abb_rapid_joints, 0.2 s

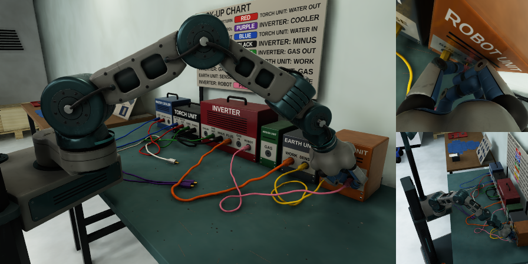R joints 104 -50 58 73 -14 11 75, 462 -625 59, 55 -34 -77, -52 -86 1, 11, tips 0 -8 154, -12 0 129, 0 22 159, 23 0 97. Torso joints 598. Base. Camera -283 -629 391, 81 52 -28, 53 -84 -2
MoveAbsJ [103.9,-50.3,58.1,72.5,-14.1,11.1,75.0], vmax, fine, tool0;
g_MoveTo 10.9;
Set_thumb [0.0,-7.8,153.7];
Set_index [-11.9,0.0,129.0];
Set_middle [0.0,22.0,158.8];
Set_ring [23.5,0.0,97.0];
Set_torso [597.5];
Set_base [0.0,0.0,0.0];

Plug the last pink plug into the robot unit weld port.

MoveAbsJ [103.2,-49.8,58.7,71.6,-14.1,11.2,75.1], vmax, fine, tool0;
g_MoveTo 0.0;
Set_thumb [0.0,1.6,148.8];
Set_index [-12.0,0.0,128.9];
Set_middle [0.0,6.1,151.7];
Set_ring [24.0,0.0,98.7];
Set_base [0.1,0.0,0.0];
